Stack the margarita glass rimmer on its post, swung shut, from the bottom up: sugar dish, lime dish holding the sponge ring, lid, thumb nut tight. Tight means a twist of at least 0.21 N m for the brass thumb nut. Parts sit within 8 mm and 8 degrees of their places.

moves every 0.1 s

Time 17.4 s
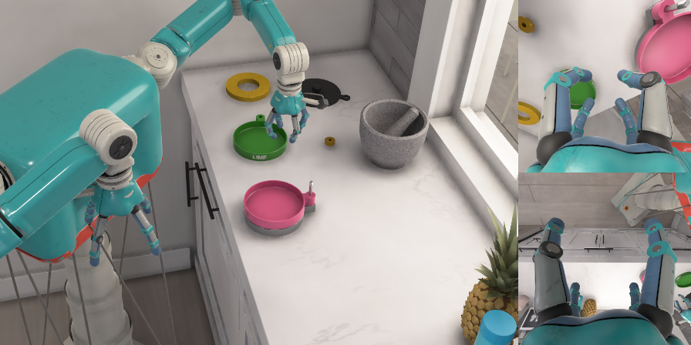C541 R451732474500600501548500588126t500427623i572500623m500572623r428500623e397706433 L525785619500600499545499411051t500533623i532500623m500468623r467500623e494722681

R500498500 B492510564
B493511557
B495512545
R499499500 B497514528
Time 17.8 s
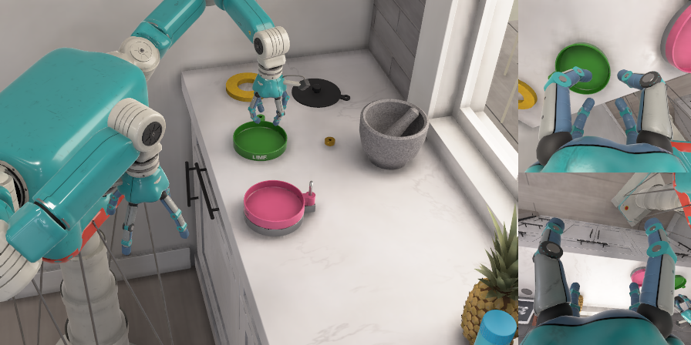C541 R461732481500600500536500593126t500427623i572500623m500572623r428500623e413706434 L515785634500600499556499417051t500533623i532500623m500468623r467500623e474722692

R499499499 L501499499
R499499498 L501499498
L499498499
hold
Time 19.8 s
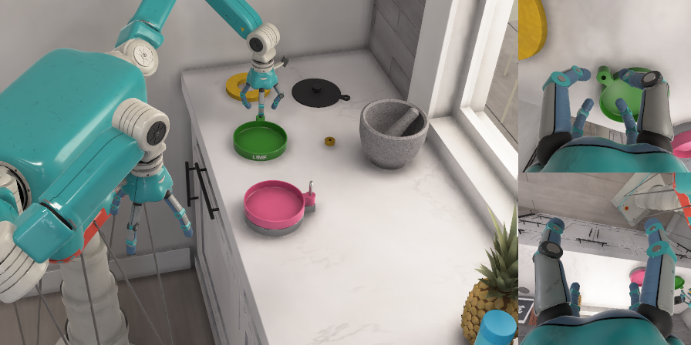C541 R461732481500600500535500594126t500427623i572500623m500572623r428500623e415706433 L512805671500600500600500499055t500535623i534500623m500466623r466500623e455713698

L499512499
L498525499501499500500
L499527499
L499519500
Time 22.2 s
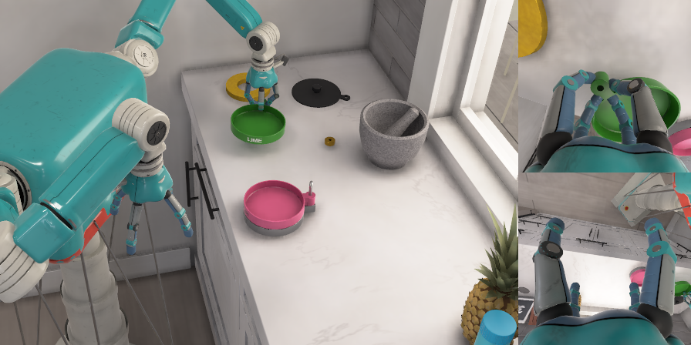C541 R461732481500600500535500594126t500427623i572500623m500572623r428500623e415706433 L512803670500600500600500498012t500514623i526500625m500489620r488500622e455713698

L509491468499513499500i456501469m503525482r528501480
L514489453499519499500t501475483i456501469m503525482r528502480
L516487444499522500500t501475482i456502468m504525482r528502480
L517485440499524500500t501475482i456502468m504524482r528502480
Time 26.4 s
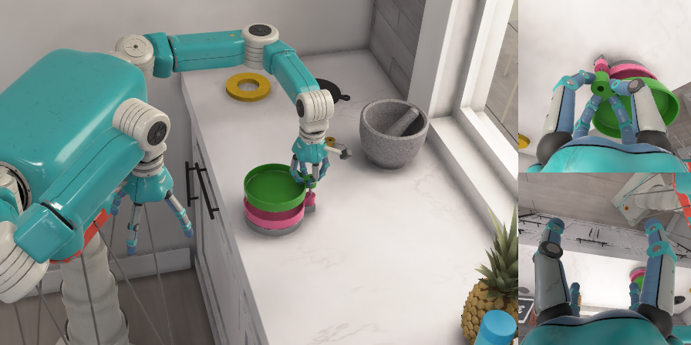C541 R462732481500600500535500594126t500427623i572500623m500572623r428500623e415706433 L539796584499600498535499406012t500514623i525500625m500489621r487500623e509744650

L498519500t503474481i455504463m511519488r519508489
L499518500t503474481i455504463m511519488r518508489
L499512501t503474481i455504463m511519488r518508489
Lt503474481i455504463m511519488r518509489
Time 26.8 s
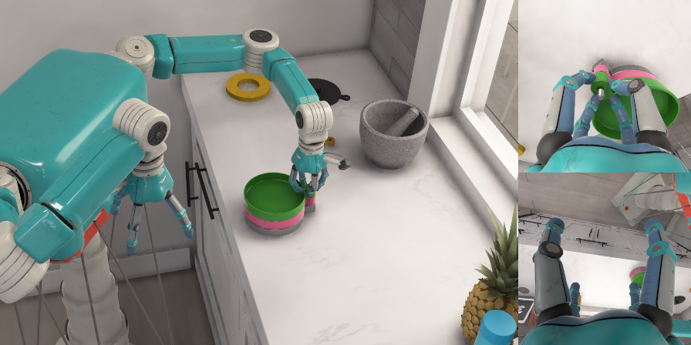C541 R462732481499600500535500594126t500427623i572500623m500572623r428500623e415706433 L539803584499600498535498406012t500514622i525500624m500489621r487500622e509747650

Lt503475481i455504464m511518488r518509490
Lt503474482i455504464m511518489r518509491
Lt503474482i455504464m511518489r518509491
Lt501486492i473502486m504510495r509503496
Lt500499500i499500500m500501500r501500500
L499499501t500501500i501500500m500499500r499500500
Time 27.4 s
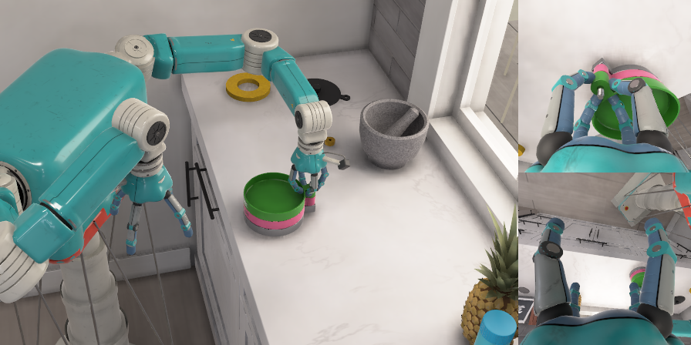C541 R461732481500600500535500594126t500427623i572500623m500572623r428500623e415706433 L539803584499600498535498406015t500516623i527500625m500488621r486500623e508747650

L499498501t500502500i502500500m500497500r497500500
L500490500t500503499i502500499m500496499r496500499
L499475500t500508500i505500499m500490501r489500500
L497462509500498500500t500518500i512500499m500481502r482500501
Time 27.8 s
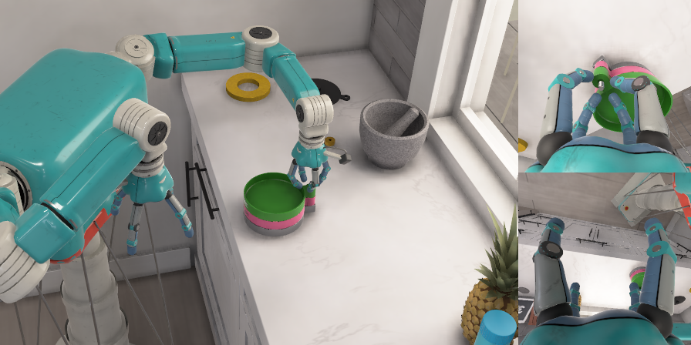C541 R462732481499600500535500594126t500427623i572500623m500572623r428500623e415706433 L539796584499600498535499406027t500522623i531500624m500482621r480500623e509745650

L494458524500496500500i510500499m500481502r482500501
L492468541500495500500t500510500i504500499
L490486553501495500500i499500499
L488500559501494500500
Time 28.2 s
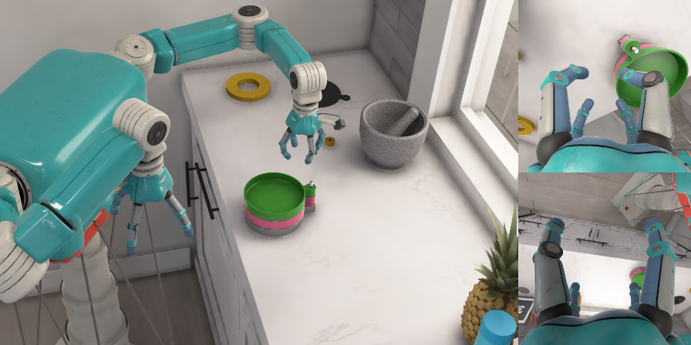C541 R462732481499600501535500594126t500427623i572500623m500572623r428500623e415706433 L535787602499600499542499409056t500535623i537500623m500466623r465500623e503738664

L488506560500494500500i498500500
L488507560500495500500
L488507560500495500500
L487507559501494500500
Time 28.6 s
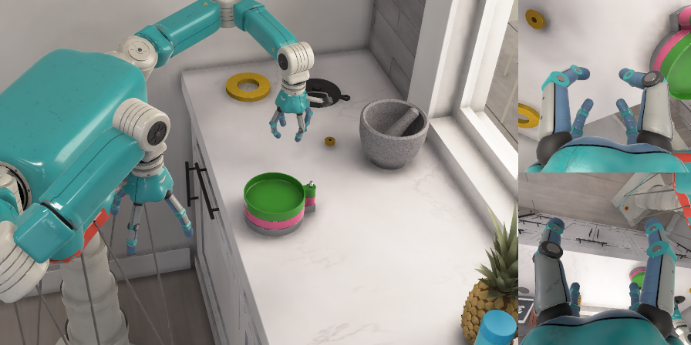C541 R462732481499600501535500594126t500427623i572500623m500572623r428500623e415706433 L529791628500600498550499413057t500535623i536500623m500465623r464500623e487733684

L487507559501494500500
L488507559500495500500
L489507559500495500500
L488508560501494500500
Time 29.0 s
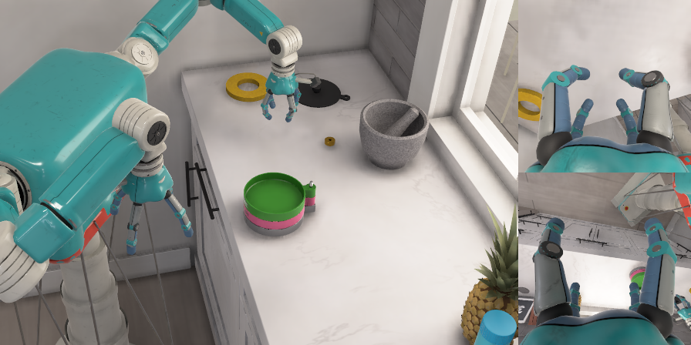C541 R462732481499600500535500594126t500427623i572500623m500572623r428500623e416706433 L524795653500600499557499418057t500535623i536500623m500465623r464500623e469724695

L488508560501494500500
L488507560500495500500
L488507559500495500500
L488507559501494500500
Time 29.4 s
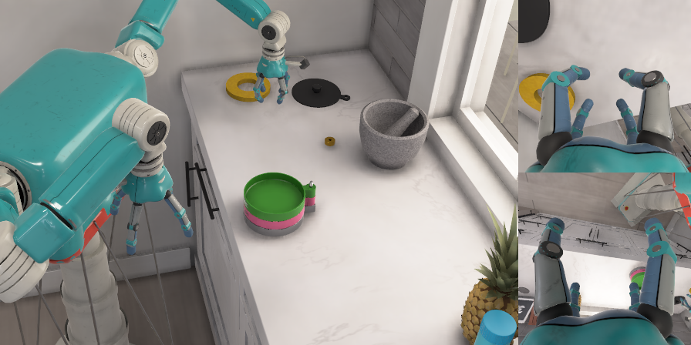C541 R462732481499600500535500594126t500427623i572500623m500572623r428500623e416706433 L518799679500600499563500423057t500535623i536500623m500465623r464500623e456714698

L488507560501494500500e484491502
L489508557500495500500
L490509552500495500500
L491510542501496500500
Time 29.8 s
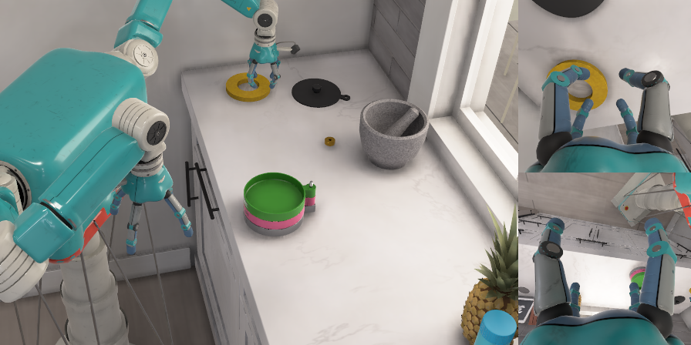C541 R462732481500600500535500594126t500427623i572500623m500572623r428500623e415706433 L513803702500600499569500428057t500535623i536500623m500465623r464500623e451711698

L494510527501497500500
L497508514
L499503505
hold
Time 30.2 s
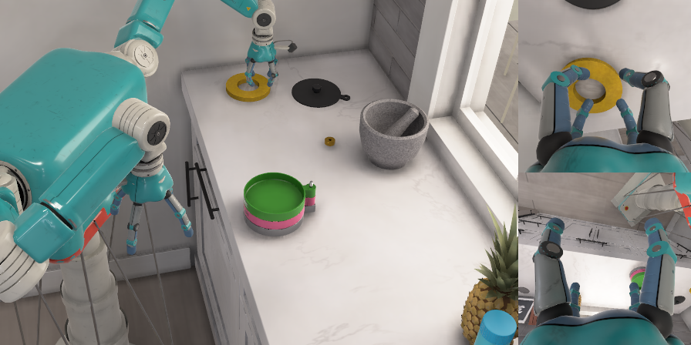C541 R462732481500600500535500594126t500427623i572500623m500572623r428500623e415706433 L511806708499600500571500429057t500535623i536500623m500465623r464500623e452712698

hold
hold
hold
hold
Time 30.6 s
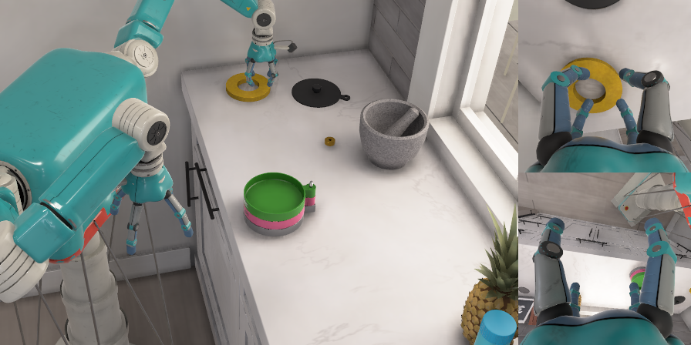C541 R462732481500600500535500594126t500427623i572500623m500572623r428500623e415706433 L511806708499600500571500429057t500535623i536500623m500465623r464500623e452712698

L500498499
hold
hold
hold
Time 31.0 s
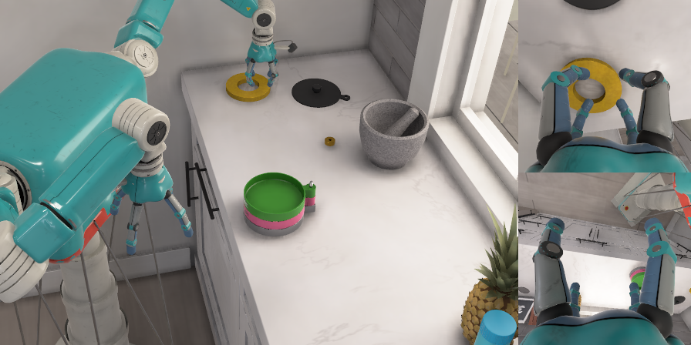C541 R462732481500600500535500594126t500427623i572500623m500572623r428500623e415706433 L511806707499600500571500429057t500535623i536500623m500465623r464500623e452712698

Lt500502501i503500501m500497501r497500501
Lt500511503i514500502m500489503r486500501
Lt500524503i538500498m500476503r465500499
Lt500529500i550500490m500468500r453500492
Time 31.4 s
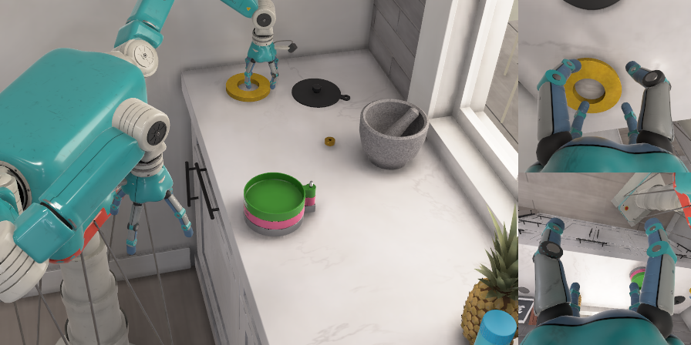C541 R462732481500600500535500594126t500427623i572500623m500572623r428500623e415706433 L512806707499600500571500429090t500552627i559500625m500449626r442500625e452712698

Lt500525497i541500487m500473497r459500488
Lt500515497i521500489
Lt500508498i509500493m500493498r489500493
Li506500495r491500493
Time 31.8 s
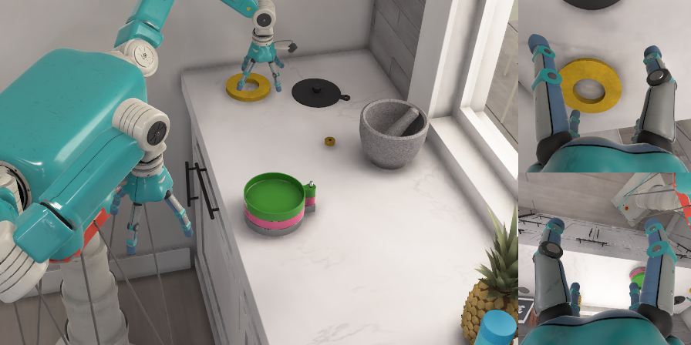C541 R462732481500600500535500594126t500427623i572500623m500572623r428500623e415706433 L512806707499600500571500429126t500573623i588500615m500428623r410500614e452712698

Lt500501500i506500495r493500494
L499501500t500490500i508500493m500509500
L499505500t500487500m500512500
L499508499i506500495m500511500
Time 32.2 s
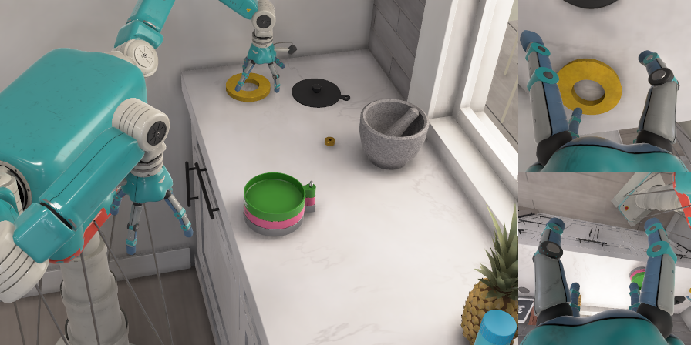C541 R462732481500600500535500594126t500427623i572500623m500572623r428500623e415706433 L511808707500600500571500429112t500563624i592500612m500437624r404500609e453712698

L499508499500499499500t500492499m500511499
L498508499t500494500m500511500
L498508499t500494500m500511500
L499509499t500494500m500512500
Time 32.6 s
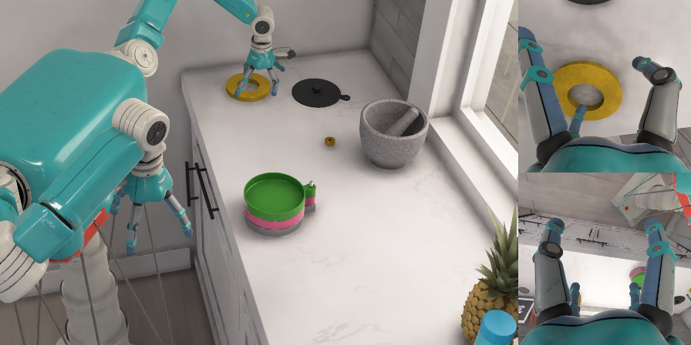C541 R462732481500600500535500594126t500427623i572500623m500572623r428500623e415706433 L511812707500600500571500430092t500555623i596500609m500449623r404500608e454714698

L500509500t500493500m500512500
L500508500t500493500m500512500
L499507500t500492500m500505500
L499505501t500492500m500505500
